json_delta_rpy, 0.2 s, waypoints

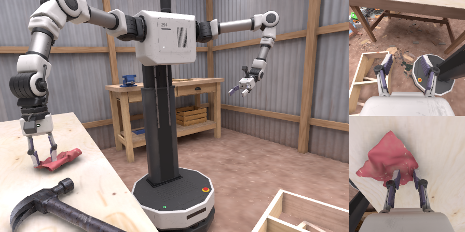R 447 -661 797, 0 0 -100, -7 -100 -1, 33. L 338 253 887, 15 -89 -43, -99 -17 0, 70. Camera 1146 -615 1035, -84 49 -22, 51 86 -6

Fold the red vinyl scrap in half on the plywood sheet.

{"right": {"position": {"x": -0.4, "y": -1.3, "z": -7.1}, "rotation": {"roll": -0.3, "pitch": 0.2, "yaw": 0.0}, "grip": 0.26}, "left": {"position": {"x": 0.6, "y": -0.5, "z": -0.2}, "rotation": {"roll": 0.1, "pitch": -0.1, "yaw": 0.0}}}
